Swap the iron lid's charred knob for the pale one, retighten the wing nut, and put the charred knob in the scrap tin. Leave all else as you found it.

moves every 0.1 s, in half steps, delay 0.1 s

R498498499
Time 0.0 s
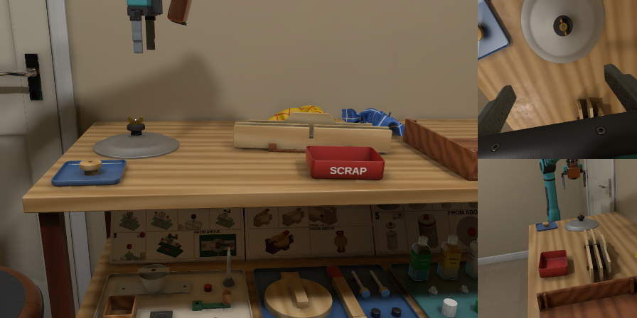C517 R443522542500600500506500600110

R493512503500498500500
R487532506500496500500
R475564513500492500500
R467594519500488500460
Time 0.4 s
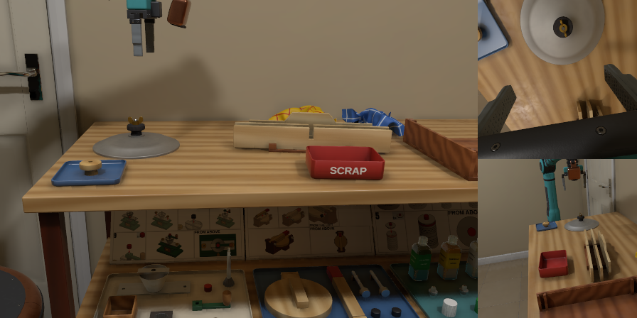C517 R442525543500600500505500600110

R461616525500484500460
R457626527501482498460
R461618525501484498460
R465598521501488498475
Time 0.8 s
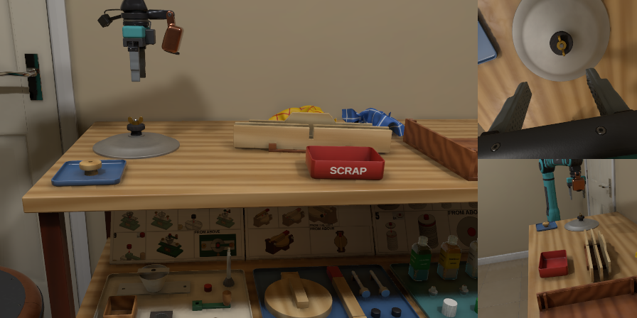C517 R437543547500600500497500600058

R475566513500492500500
R484538506
hold
hold
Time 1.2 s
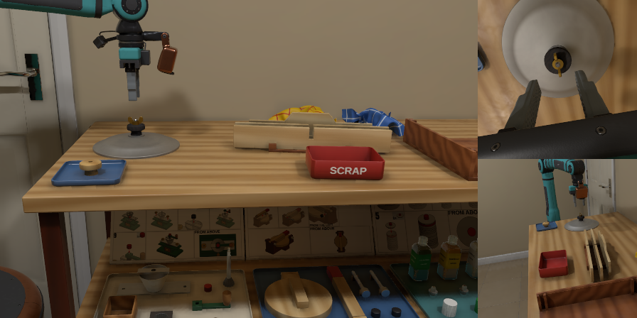C517 R433554549500600500492500600043

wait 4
R497496498
hold
hold
hold
R498500499
R498518499
R500540500
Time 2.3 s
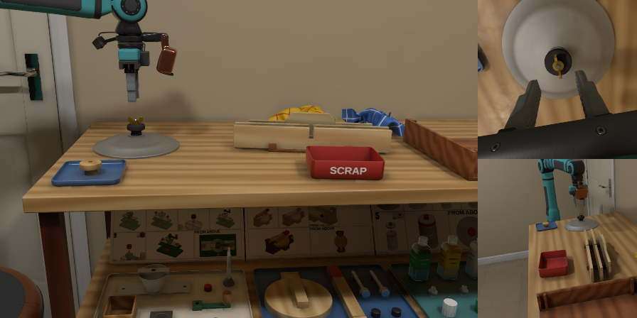C517 R433554549500600500492500600043

R500564500
R500578500
R497572501
R497558501
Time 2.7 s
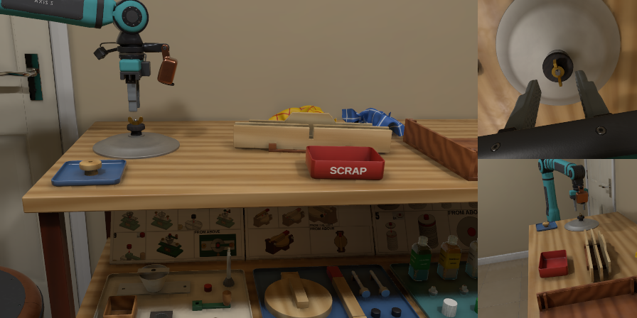C517 R433562549500600500492500600043

R497534501
R498516499
hold
hold
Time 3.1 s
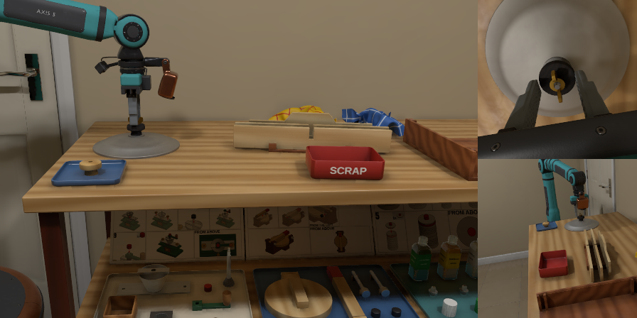C517 R433570549500600500492500600043

hold
R498498499500500500460
R498498499500500500460
R498498499500500500469
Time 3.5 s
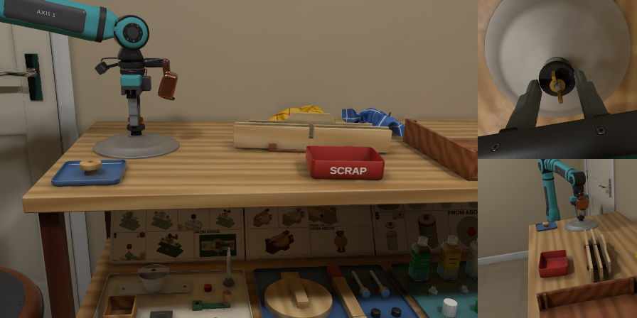C517 R433570549500600500492500600031

hold
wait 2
R498498499501472498500
R498498499501442498500
R498498499500406500500
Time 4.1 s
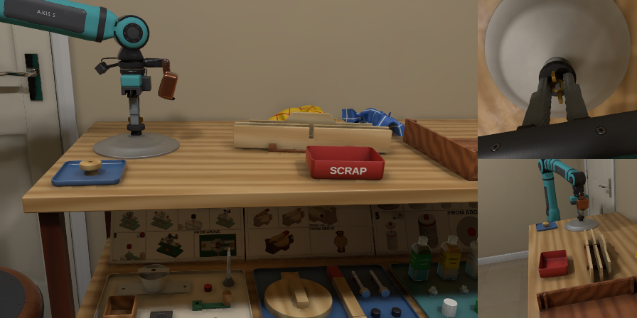C517 R433570549500600500490500600017

R498498499500384500500
R498498499500368500500
R498498499500368500500
R498498499500400500500
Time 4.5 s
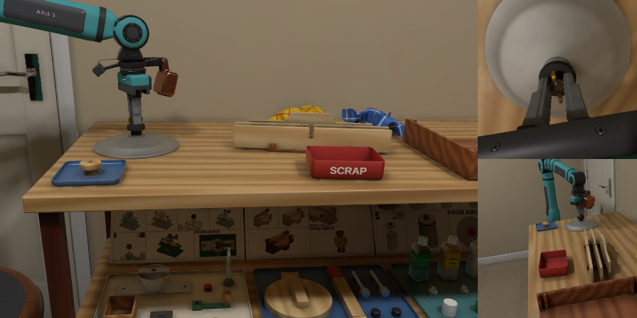C517 R433570549500600500439500579017

hold
hold
hold
hold
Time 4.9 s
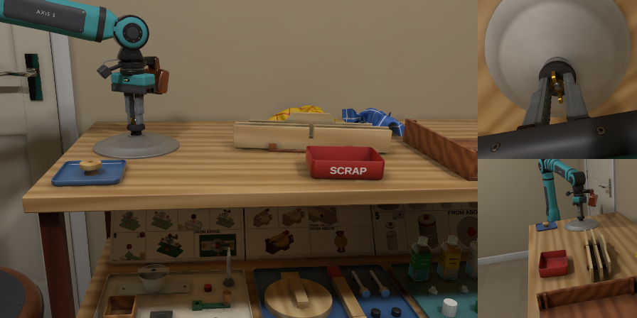C517 R433570549500600500412500547017

hold
R497498501500500500533
hold
hold
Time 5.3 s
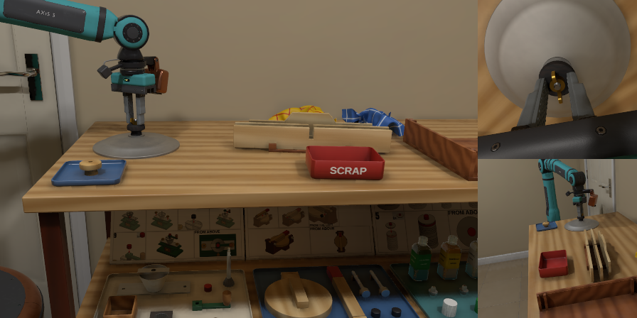C517 R433570549500600500411500546035

hold
R498496503
R497488527
R493482552
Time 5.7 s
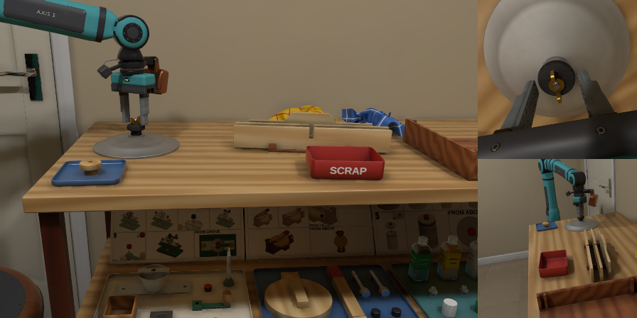C517 R433570549500600500411500546050

R480482561
R464488553
R450492530
R445494508
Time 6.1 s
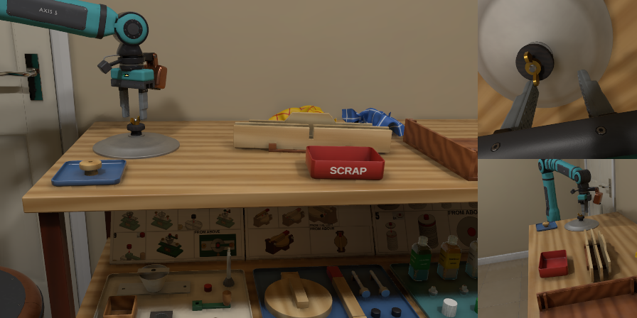C517 R430568558500600500411500546050

R448496485
R452498467
R466498452
R479498444
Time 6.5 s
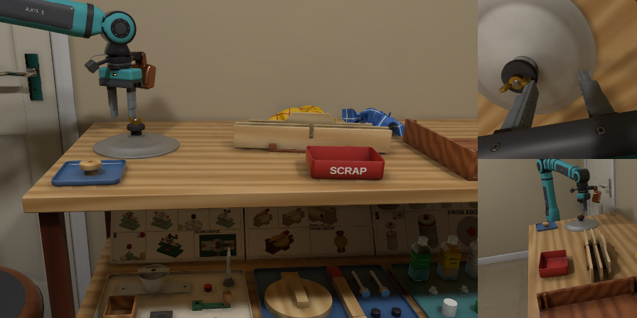C517 R423568556500600500411500546050

R495496445
R512498448
R529498462
R539498475
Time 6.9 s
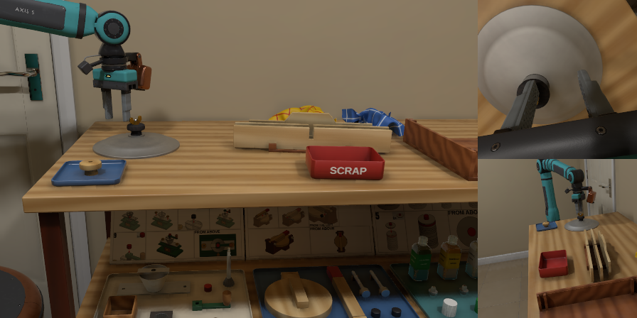C517 R422567548500600500411500546049

R545498496
R548498514
R541498533
R532498547
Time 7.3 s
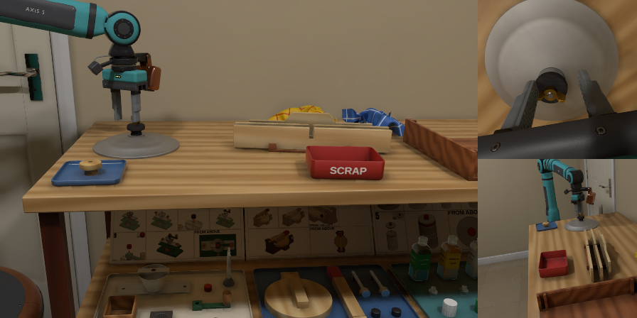C517 R429567547500600500411500546049

R516496553
R501496555
R481496548
R469496537
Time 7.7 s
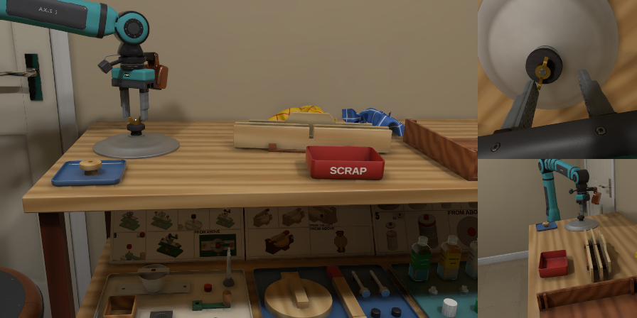C517 R432567555500600500411500547050

R457496520
R451498502
R450498482
R452498467
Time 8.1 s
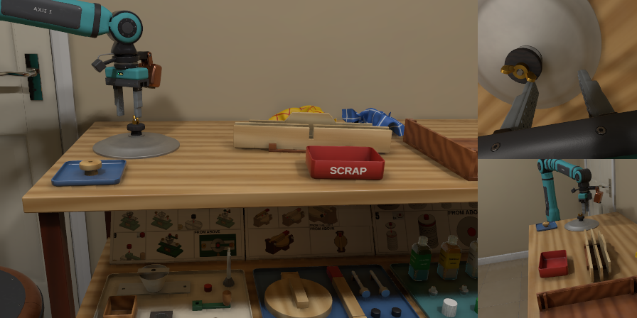C517 R426567558500600500411500546050

R464496453
R478498446
R496498443
R513498449
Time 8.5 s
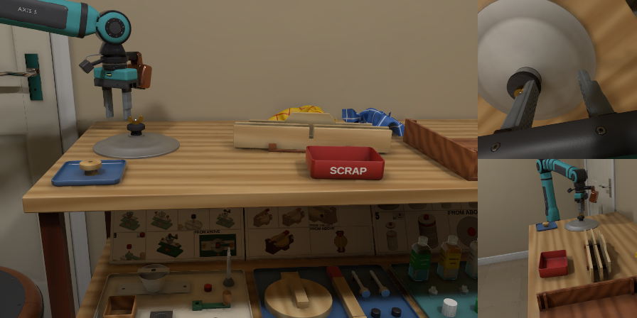C517 R421567552500600500411500546049

R529498462
R539498475
R545498496
R548498514
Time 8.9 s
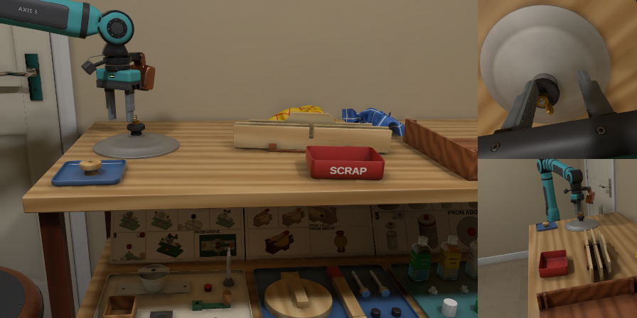C517 R425567546500600500411500546049

R541496533
R530496545
R514496552
R498498551
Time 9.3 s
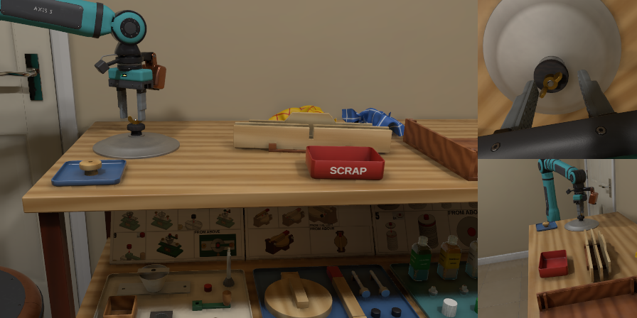C517 R432567551500600500412500547050

R490498538
hold
hold
hold
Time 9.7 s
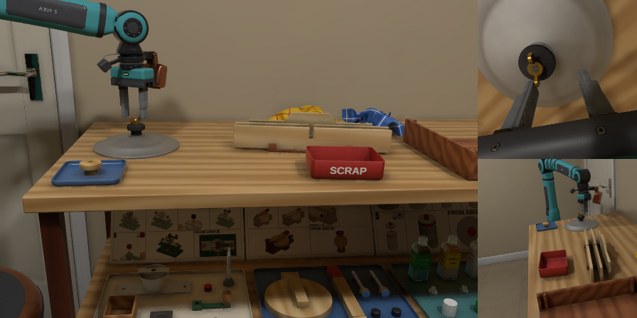C517 R431567557500600500411500546050

hold
R487496509
R476496515
R463496514
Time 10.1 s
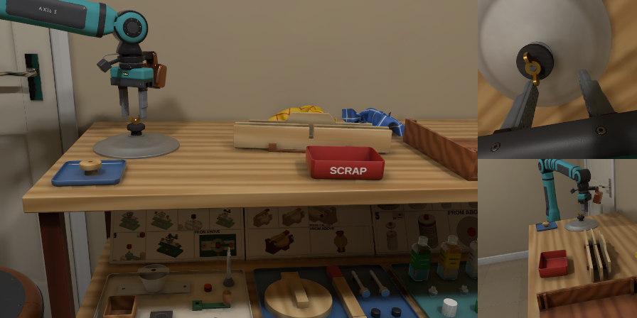C517 R430567557500600500411500546050

R454498501
R451498483
R453498465
R465496451
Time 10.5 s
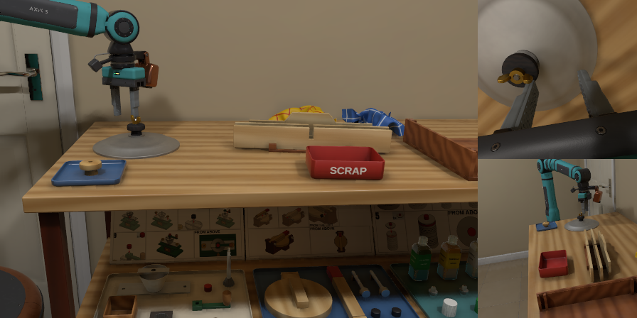C517 R424567557500600500411500546050

R479498444
R495498445
R513498449
R528498463
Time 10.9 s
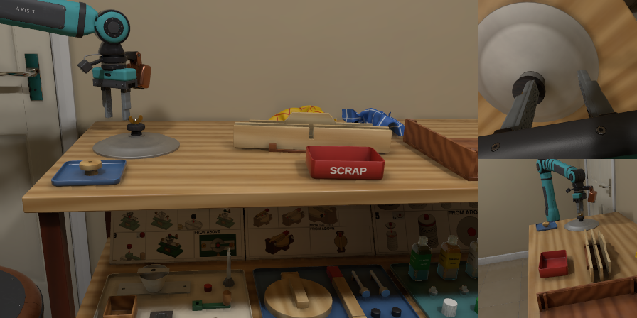C517 R421567550500600500411500546049

R539498475
R545498496
R548498514
R541498533
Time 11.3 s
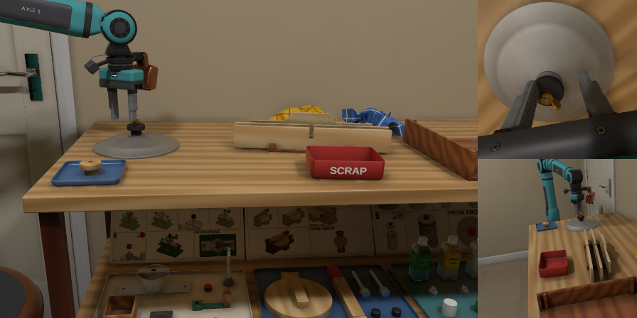C517 R427567546500600500411500546049

R532496547
R516496553
R501496555
R481498548
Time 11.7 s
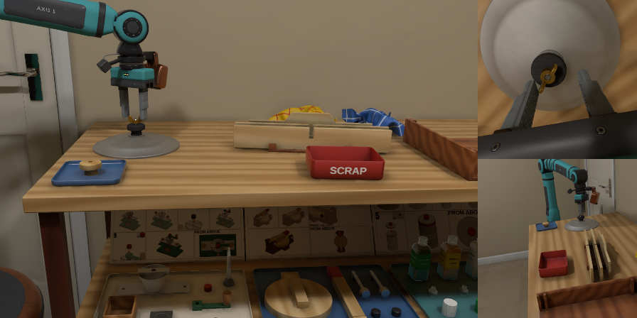C517 R432567553500600500411500547050

R469498537
R457498520
R451496502
R450496482
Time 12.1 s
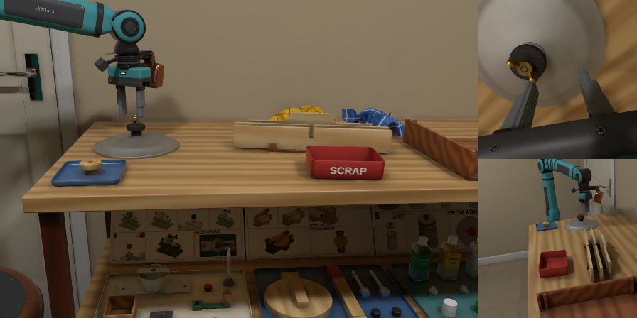C517 R428567559500600500411500546050

R453496465
R465496451
R478498446
R495498445
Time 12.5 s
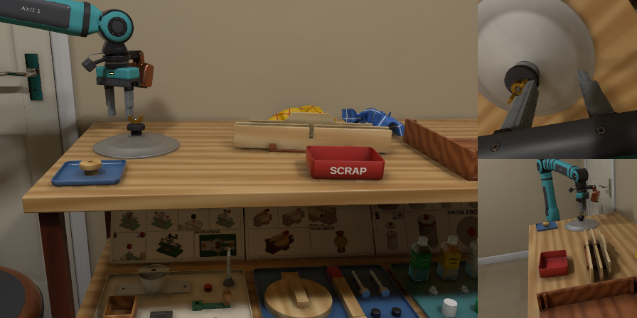C517 R422567554500600500411500546050

R513498449
R529498462
R539498475
R545498496
